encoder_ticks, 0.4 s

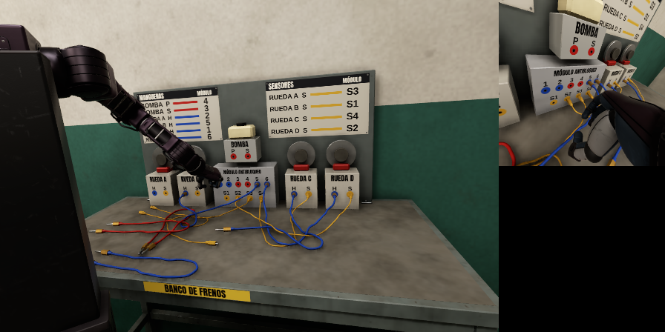R joints 77 14 140 122 -2 -70 -72, 254 -478 132, 45 -2 -89, -5 -100 0, 14, tips 14 21 90, 14 57 92, 6 37 62, -8 34 55, -18 32 50. Torso joints 885. Base. Camera -688 -199 423, 88 -41 -22, -44 -90 -7
2926,2207,3638,3438,2027,1252,1230,14,14,21,90,14,57,92,6,37,62,-8,34,55,-18,32,50,885,0,0,2048

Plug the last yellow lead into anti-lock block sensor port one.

2935,2084,3674,3473,2081,1228,1185,14,14,21,90,14,58,92,6,37,62,-8,34,55,-18,32,50,885,0,0,2048
